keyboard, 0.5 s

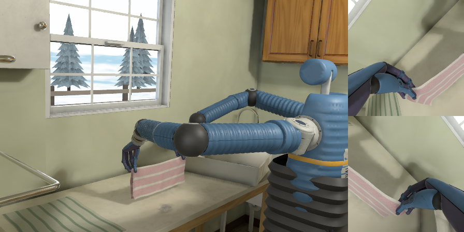R 72 527 1828, 6 100 -6, -73 9 68, 2, tips 15 30 144, 24 48 142, 5 46 143, -11 42 138. L -169 526 1568, 7 100 -6, 74 -9 -67, 0, tips 15 -29 144, 24 -44 142, 6 -44 143, -11 -42 138. Camera 703, 1 16 99, 100 -5 0

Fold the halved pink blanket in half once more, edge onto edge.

R> d29 f20 s27 x2 L> d30 f21 s28
